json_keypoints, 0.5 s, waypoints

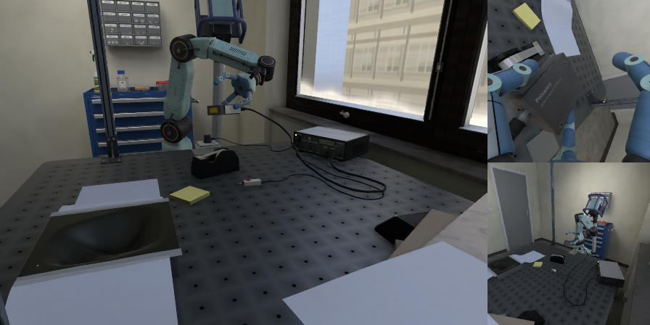R 428 122 223, 47 -79 -40, -71 -61 35, 96, tips 0 -49 146, 57 33 147, -47 27 147. Camera 1463 -157 338, -90 30 -30, 32 95 0
{"arm": {"points": [371.7, 216.5, 271.2, 469.2, 157.2, 202.4, 386.5, 86.9, 243.5], "thumb": [0.0, -48.7, 146.2], "index": [56.6, 32.7, 146.6], "middle": [-46.5, 27.5, 146.6]}}

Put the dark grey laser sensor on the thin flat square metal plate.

{"arm": {"points": [250.8, 193.0, 139.0, 321.0, 102.5, 77.2, 240.2, 64.2, 124.0], "thumb": [0.0, -34.1, 144.2], "index": [56.4, 33.1, 146.9], "middle": [-32.0, 11.4, 144.5]}}
